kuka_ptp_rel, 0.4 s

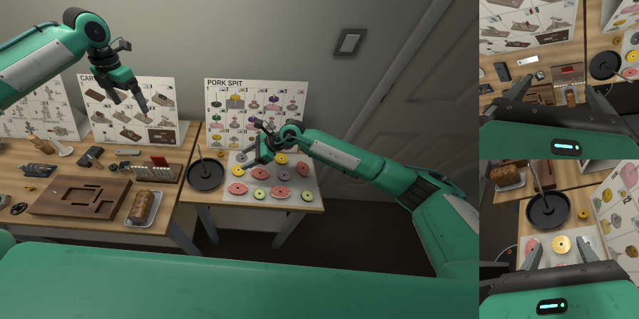R joints 58 32 -72 101 -93 55 -35, 554 20 91, -1 71 -71, 100 1 0, 70. L joints 91 60 -77 94 91 -103 15, 600 403 282, 0 0 -100, -33 -94 0, 110. Torso joints 702. Base. Head 5 52. Camera 131 7 626, 62 5 -79, 8 -100 0

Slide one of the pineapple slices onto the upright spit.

R: PTP_REL {A1 -2.81, A2 -3.25, A3 -1.99, A4 -3.61, A5 -3.62, A6 -3.35, A7 -0.83}
L: PTP_REL {A1 0.02, A2 0.00, A3 0.01, A4 0.09, A5 0.01, A6 -0.03, A7 0.09}
